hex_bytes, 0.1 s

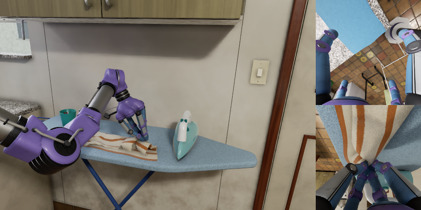R -49 401 843, 46 88 -7, 72 -33 61, 0, tips 0 -11 182, 13 0 182, 1 7 182, -10 -1 184. L -1113 146 858, 0 100 0, 99 0 -13, 195, tips 0 110 179, 110 0 179, 0 -110 179, -110 0 179. Camera 1345, 1 30 96, 100 -3 0

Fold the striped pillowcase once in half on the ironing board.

84E834854800800800FFF800800800800800800800800800800800800800800800800800800000800800800800800800800800800800800800
